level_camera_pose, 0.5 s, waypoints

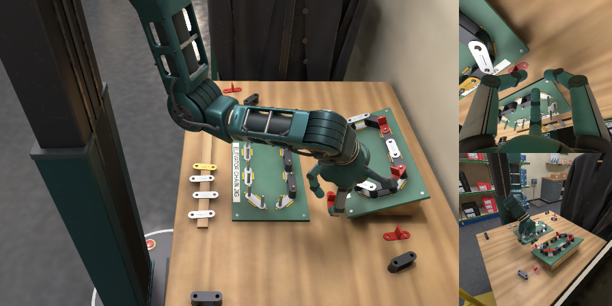R 224 681 549, 0 100 6, -90 2 -43, 34, tips 0 -25 152, 22 13 153, -22 13 152. Base. Camera 752, 0 70 71, 100 -1 0
R556670387500600506410502457034t500500500i500500500m500500500 B500500500

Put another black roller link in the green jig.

R593670360500600500409500459034m501500500
